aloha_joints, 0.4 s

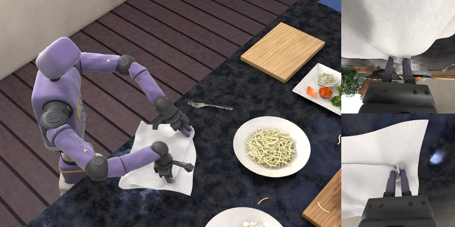R joints 84 52 -90 82 -100 75 43, 431 -255 15, 13 -3 -99, -21 -98 0, 11. L joints 94 0 -116 58 75 -47 -121, 511 -37 17, 52 -12 -85, 21 98 -1, 20. Torso joints 397. Camera 502 -1169 1440, -3 66 -75, 100 -3 -6
[1.640, 0.006, -2.031, 1.018, 1.316, -0.819, -2.105, 0.29, 1.464, 0.913, -1.571, 1.428, -1.751, 1.316, 0.757, 0.16, 0.397]

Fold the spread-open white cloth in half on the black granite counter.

[1.630, -0.019, -2.029, 0.993, 1.317, -0.825, -2.105, 0.10, 1.465, 0.898, -1.574, 1.434, -1.763, 1.321, 0.778, 0.06, 0.396]
